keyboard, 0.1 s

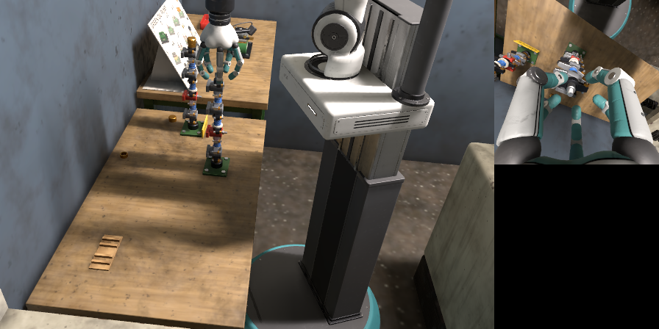R -50 585 1227, 0 100 0, -51 0 -86, 58, tips 0 -36 147, 35 -11 147, 22 31 147, -22 30 147, -35 -11 147. Base. Camera 937, 3 60 80, 100 -6 0

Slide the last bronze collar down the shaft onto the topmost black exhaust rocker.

> a13 r11 s1 z10 thumb 0 -4 0 index 3 -2 0 middle 2 3 0 ring -2 3 0 little -3 -1 0
